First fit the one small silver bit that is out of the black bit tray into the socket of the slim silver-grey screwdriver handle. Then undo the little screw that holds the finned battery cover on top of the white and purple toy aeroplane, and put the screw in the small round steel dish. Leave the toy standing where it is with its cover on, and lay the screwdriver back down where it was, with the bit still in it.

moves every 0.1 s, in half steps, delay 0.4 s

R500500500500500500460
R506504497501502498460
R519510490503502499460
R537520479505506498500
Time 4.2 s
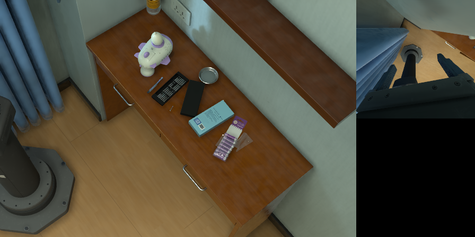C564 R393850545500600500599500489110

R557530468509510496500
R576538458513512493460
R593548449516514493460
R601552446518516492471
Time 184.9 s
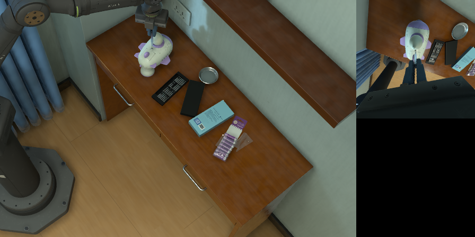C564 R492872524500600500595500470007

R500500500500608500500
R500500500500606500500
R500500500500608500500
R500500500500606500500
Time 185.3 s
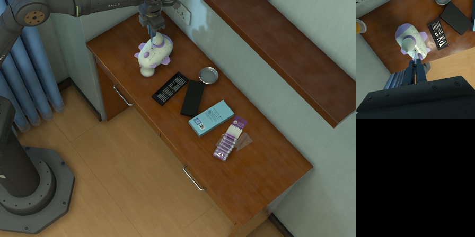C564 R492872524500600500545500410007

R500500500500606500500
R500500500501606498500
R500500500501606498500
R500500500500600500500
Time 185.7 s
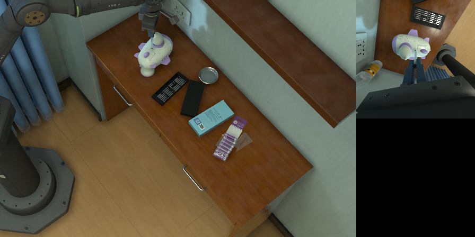C564 R492872524500600500467500406007

R500500500500564500500
R500498500500524500500
hold
hold
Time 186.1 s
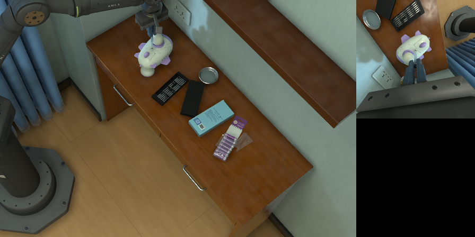C564 R492872524500600500410500457007

hold
R500500500500520500500
R498502499500538500500
R498502499500528500500
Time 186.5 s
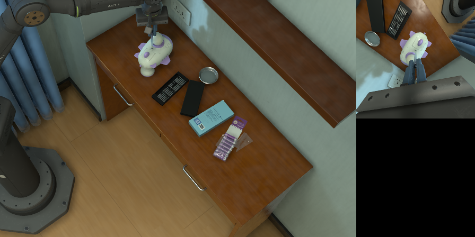C564 R492871524500600500401500485007

R500500500
hold
hold
hold
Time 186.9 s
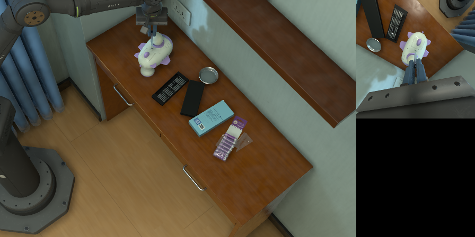C564 R492872524500600500400500501007

hold
R502500501
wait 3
R500502500
R500506500
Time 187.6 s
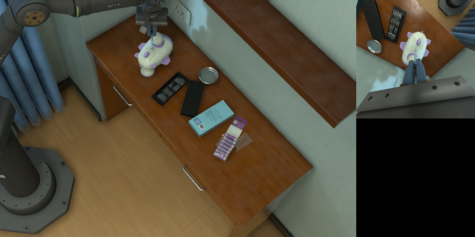C564 R492872524500600500400500502007

R500506500
R500506500
R500504500500494500500
R500504500500480500500
R500504500500446500500
R500504500500412500500
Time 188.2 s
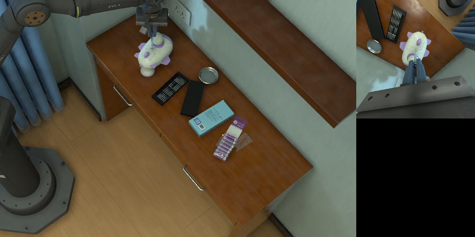C564 R492872524500600500400500502007

R500504500500396500500
R500504500500396500500
R500504500500394500500
R500504500500392500500
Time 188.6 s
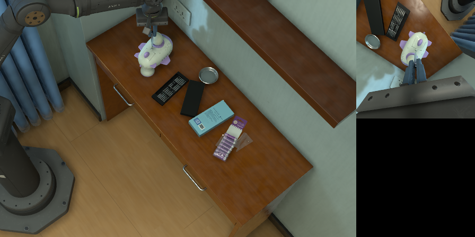C564 R492872524500600500401500483007

R500504500499394502500
R500504500499394502500
R500504500500394500500
R500504500500394500500
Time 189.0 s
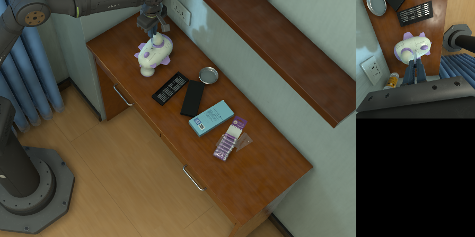C564 R492872524500600500441501419007

R500504500500396500500
R500504500500396500500
R500504500500394500500
R500504500500396500500
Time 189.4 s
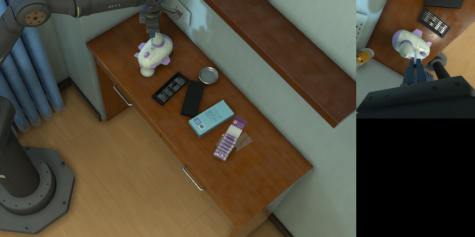C564 R492872524500600500517500401007

R500504500500394500500
R500504500500394500500
R500504500500394500500
R500504500500396500500
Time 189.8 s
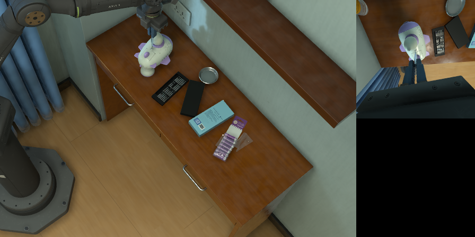C564 R492872524500600500581500441007

R500504500500396500500
R500504500500394500500
R500504500500394500500
R500504500500394500500
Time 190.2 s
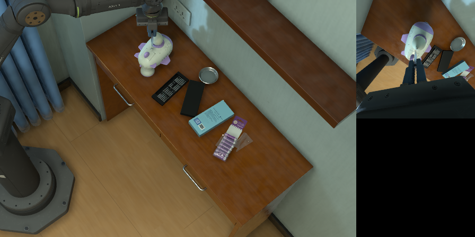C564 R492872524500600500599500516007

R500504500500394500500
R500504500500404500500
R500504500500438500500
R500504500500478500500
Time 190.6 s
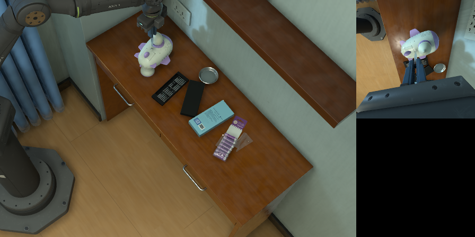C564 R492872524500600500558500581007

hold
hold
R500498500
R500494500500510500500
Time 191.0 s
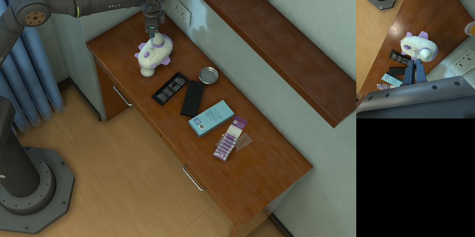C564 R492872524500600500497500600007

R500492500500546500500
R500496500500584500500
R500498500500602500500
R500498500500606500500
R500498500498606499500
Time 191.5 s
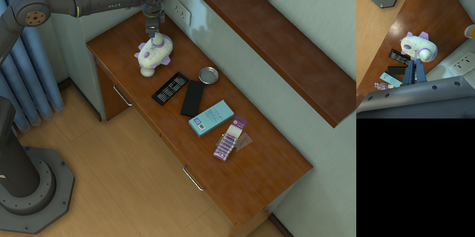C564 R492872524500600500497500600007

R500500500498606499500
R500500500500606500500
R500500500500606500500
R500500500500608500500
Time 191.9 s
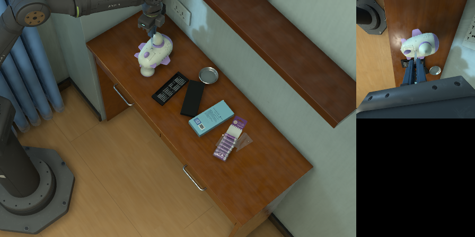C564 R492871524500600500562500578007

R500500500500608500500
R500500500500606500500
R500500500500606500500
R500500500500606500500
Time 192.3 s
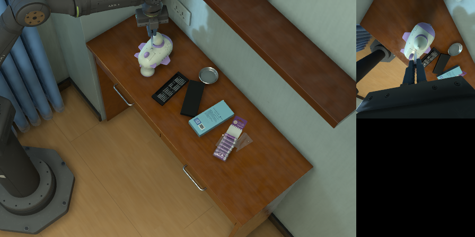C564 R492871524500600500599500511007

R500500500500608500500
R500500500500606500500
R500500500500606500500
R500500500500606500500
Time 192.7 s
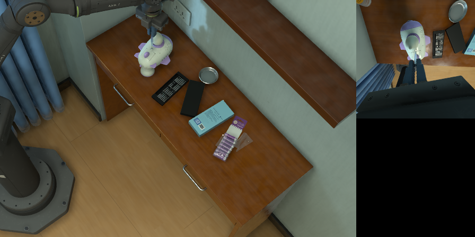C564 R492871524500600500577500437007

R500500500500608500500
R500500500500608500500
R500500500500606500500
R500500500500606500500
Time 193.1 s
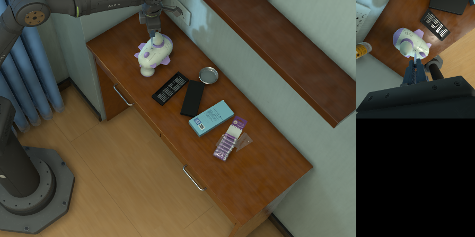C564 R492872524500600500509500400007

R500500500500606500500
R500500500500606500500
R500500500498598499500
R500498500498562499500
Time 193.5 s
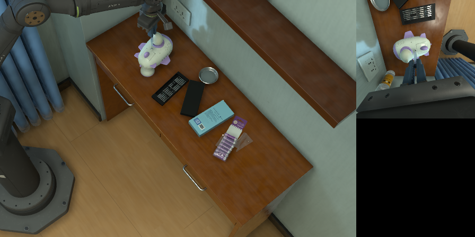C564 R492872524500600500434500425007

hold
hold
R500500500500500500500
hold
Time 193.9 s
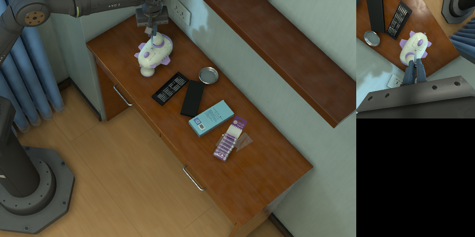C564 R492872524500600500400500492007

hold
R501500503500462500500
R501500503500430500500
R499502502500446500500
R498500499502480501500
R500500500
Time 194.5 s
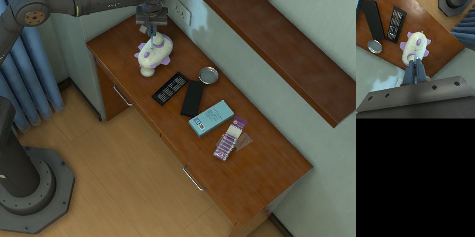C564 R492871524500600500400500502007

R500500500500500500500
hold
hold
hold
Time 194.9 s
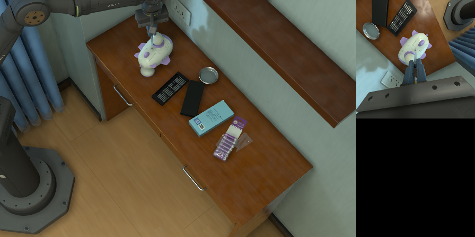C564 R492872524500600500405500469007

hold
hold
R499500497
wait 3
R500502500
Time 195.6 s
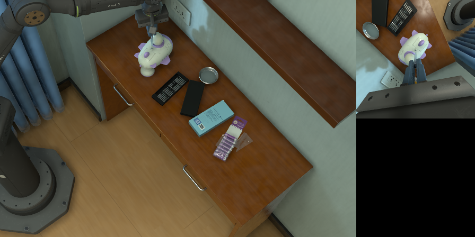C564 R492872524500600500405500469007

R500506500
R500506500
R500506500500498500500
R500504500500492500500
R500504500500480500500
R500504500500448500500
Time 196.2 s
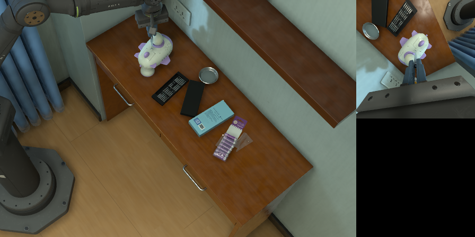C564 R492872524500600500405500469007

R500504500500416500500
R500504500500400500500
R500504500500400500500
R500504500500398500500
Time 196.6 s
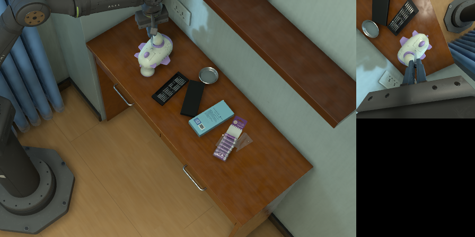C564 R492872524500600500408500462007

R500504500500398500500
R500504500499396502500
R500504500499400502500
R500504500500396500500
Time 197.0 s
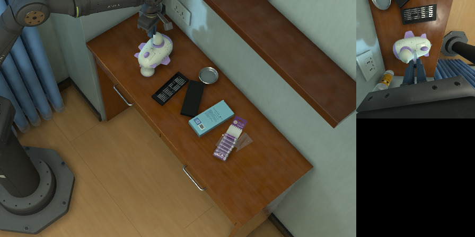C564 R492872524500600500452500412007

R498504499500398500500
R500504500500398500500
R500504500500398500500
R500504500500398500500
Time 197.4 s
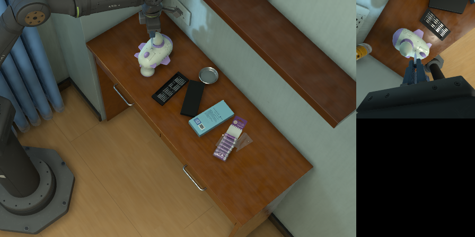C564 R492872524500600500526500403007

R500504500500398500500
R500504500500398500500
R500504500500396500500
R500504500500396500500
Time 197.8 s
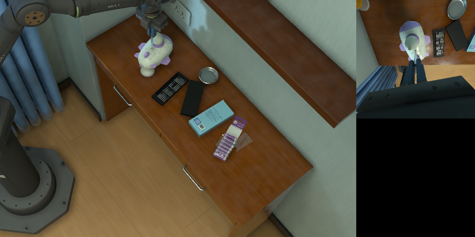C564 R492872524500600500585500447007

R500504500500398500500
R498504499500398500500
R500504500500396500500
R500504500500398500500
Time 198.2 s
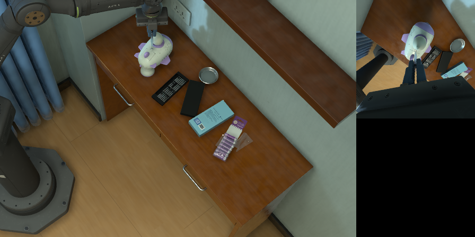C564 R492872524500600500598500519007

R500504500500396500500
R500504500500396500500
R500504500500404500500
R500504500500438500500
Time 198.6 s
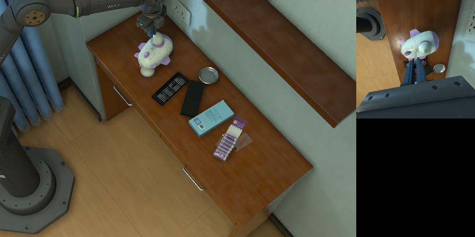C564 R492872524500600500558500581007

R500504500500478500500
hold
hold
R500498500
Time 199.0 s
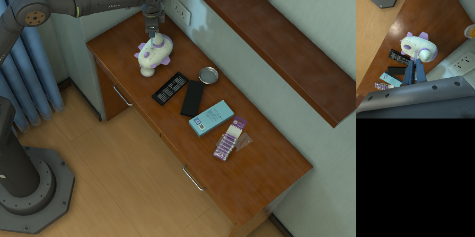C564 R492872524500600500488500599007

R500494500500506500500
R500494500500544500500
R500496500500584500500
R500498500500602500500
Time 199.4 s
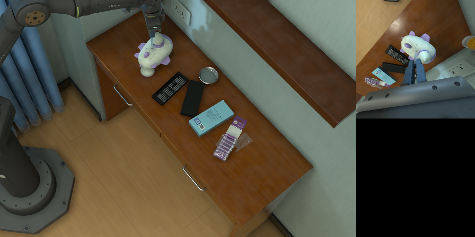C564 R492872524500600500478500598007

R500500500498604499500
R500500500498608499500
R500500500500608500500
R500500500500608500500
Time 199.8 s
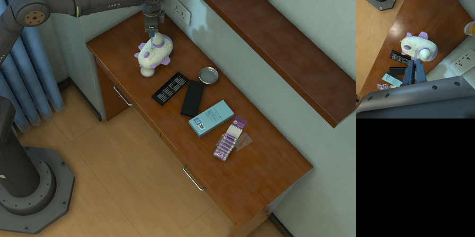C564 R492871524500600500510500599007

R500500500500608500500
R500500500500606500500
R500500500500608500500
R500500500500606500500
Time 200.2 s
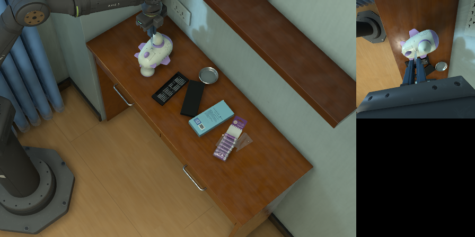C564 R492871524500600500577500563007

R500500500500606500500
R500500500500606500500
R500500500500608500500
R500500500500608500500
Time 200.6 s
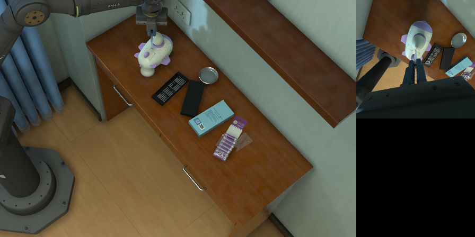C564 R492872524500600500599500489007

R500500500500606500500
R500500500500608500500
R500500500500606500500
R500500500500608500500
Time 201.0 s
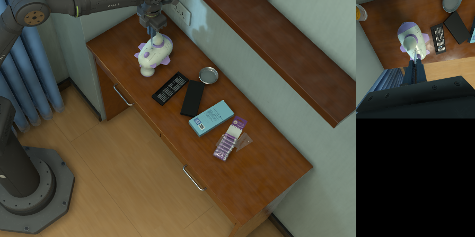C564 R492872524500600500561500421007

R500498500500608500500
R500498500500606500500
R500500500500606500500
R500500500500608500500
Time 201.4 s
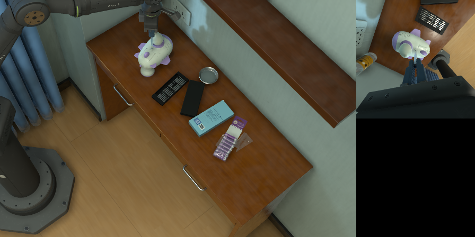C564 R492872524500600500487500401007

R500500500500598500500
R500500500500562500500
R500500500500522500500
hold
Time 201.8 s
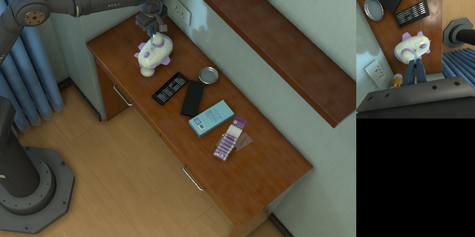C564 R492871524500600500419500441007

hold
hold
R502500501
hold
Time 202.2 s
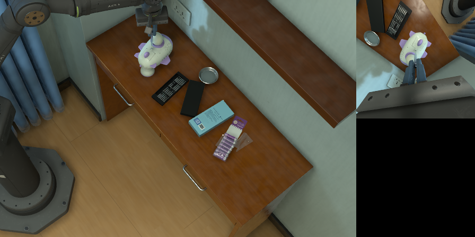C564 R492871524500600500401500484007

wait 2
R500504500
R500506500
R500506500500502500500
R500506500500500500500
